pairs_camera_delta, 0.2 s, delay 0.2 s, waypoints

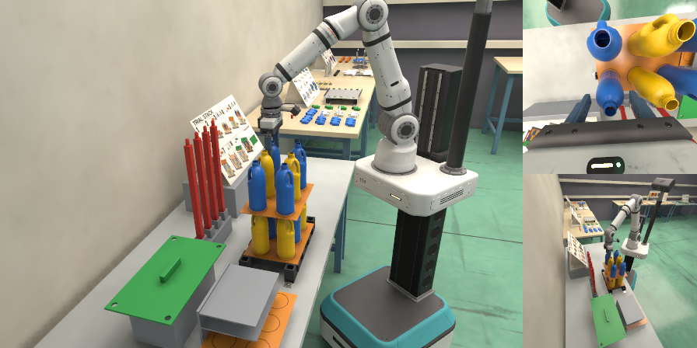R 39 -86 1355, 4 90 43, -32 42 -85, 70. Base. Camera 868, -5 -90 -43

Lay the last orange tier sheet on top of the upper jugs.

position x=+0 y=-4 z=-2 rotation rx=+0.0 ry=+0.3 rz=+0.0 | base forward=+0 left=+0 turn_left=+0.0
